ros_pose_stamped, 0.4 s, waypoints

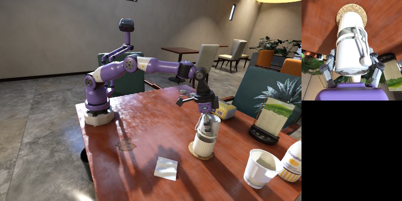R 523 -77 122, 34 -5 -94, 14 99 0, 65. Camera 400 -554 447, -20 87 -46, 97 25 6
pose: {position: {x: 0.5228, y: -0.0766, z: 0.1221}, orientation: {x: 0.069, y: 0.982, z: -0.013, w: 0.176}}
gripper: {position: 0.0648}

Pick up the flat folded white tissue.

pose: {position: {x: 0.5226, y: -0.0766, z: 0.1223}, orientation: {x: 0.069, y: 0.982, z: -0.013, w: 0.176}}
gripper: {position: 0.0820}
